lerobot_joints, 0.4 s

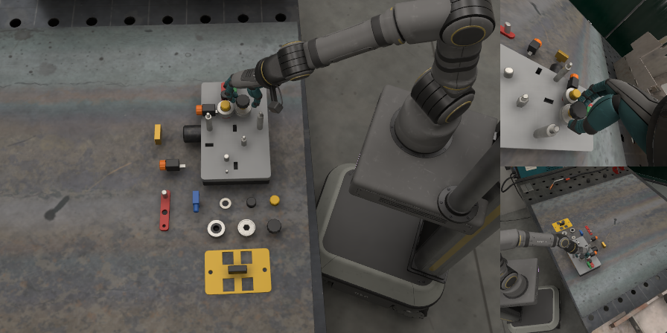R joints -52 2 -32 122 -28 25 45, 464 125 104, -1 0 -100, 100 -3 -1, 36, tips 13 15 104, 20 63 105, 6 64 105. Torso joints 505. Base. Camera 216 764 1215, 14 -40 -91, -93 -36 1
{"j1.pos": -52.3, "j2.pos": 2.4, "j3.pos": -32.1, "j4.pos": 121.6, "j5.pos": -28.5, "j6.pos": 24.9, "j7.pos": 45.2, "grip.pos": 45, "thumb_x.pos": 12.7, "thumb_y.pos": 14.6, "thumb_z.pos": 104.3, "index_x.pos": 20.2, "index_y.pos": 63.4, "index_z.pos": 105.4, "middle_x.pos": 5.7, "middle_y.pos": 63.5, "middle_z.pos": 105.1, "t1.pos": 505.5, "forward.pos": 0.0, "left.pos": 0.0, "turn_left.pos": 0.0}

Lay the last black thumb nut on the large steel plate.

{"j1.pos": -63.2, "j2.pos": 14.1, "j3.pos": -36.5, "j4.pos": 109.7, "j5.pos": -35.0, "j6.pos": 50.9, "j7.pos": 91.0, "grip.pos": 45, "thumb_x.pos": 12.3, "thumb_y.pos": 14.1, "thumb_z.pos": 104.3, "index_x.pos": 19.4, "index_y.pos": 64.0, "index_z.pos": 105.3, "middle_x.pos": 5.7, "middle_y.pos": 64.0, "middle_z.pos": 105.0, "t1.pos": 504.8, "forward.pos": 0.1, "left.pos": 0.0, "turn_left.pos": 0.0}
